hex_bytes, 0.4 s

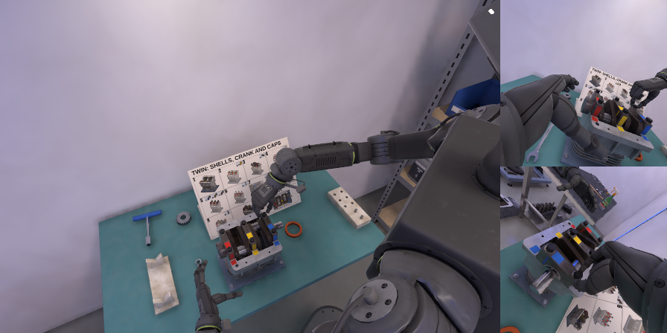R 14 752 513, 0 100 0, -85 0 -52, 9, tips 12 24 104, 13 55 105, 5 37 62, -9 34 56, -18 33 50. L -107 749 302, 51 36 78, 78 20 -59, 81, tips 12 25 95, 18 -104 95, 3 -104 96, -10 -104 93, -24 -101 75. Base. Camera 976, -3 72 70, 100 4 0

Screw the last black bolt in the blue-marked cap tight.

800800800800800800FBB80683F7F68037C9801800800800800800800800800800800800800800800800000800800800800800800800800800800800800800800800800800800
